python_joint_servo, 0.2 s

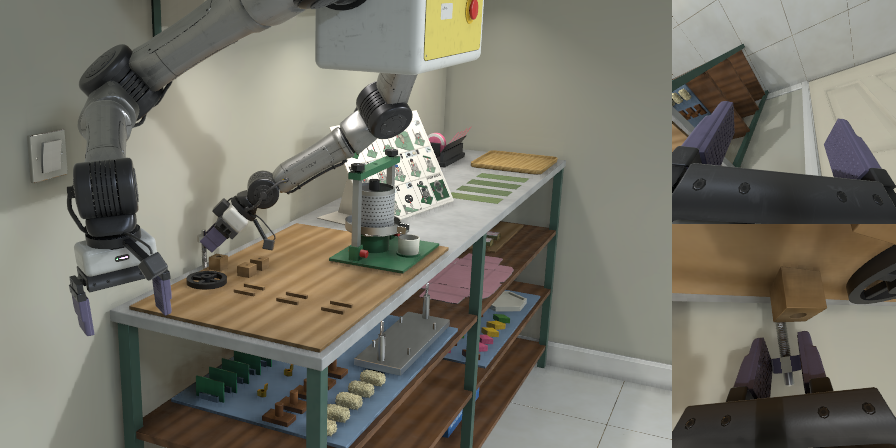R joints 26 29 -60 61 -140 14 6, 554 -215 70, 62 34 -71, -48 88 0, 29. L joints 62 3 123 115 125 80 18, 168 517 228, -3 -9 -100, 53 84 -9, 94. Torso joints 671. Base. Camera -572 1347 668, 44 -85 -28, -89 -46 2
right.servo_j([0.460, 0.502, -1.053, 1.066, -2.445, 0.246, 0.099])
right.gripper.move(0.029)
left.servo_j([1.084, 0.048, 2.144, 2.014, 2.174, 1.396, 0.307])
left.gripper.move(0.094)
torso.move(0.671)
base.move(0.000, 0.000, 0.000)

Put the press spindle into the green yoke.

right.servo_j([0.418, 0.542, -0.986, 1.178, -2.500, 0.316, 0.127])
right.gripper.move(0.020)
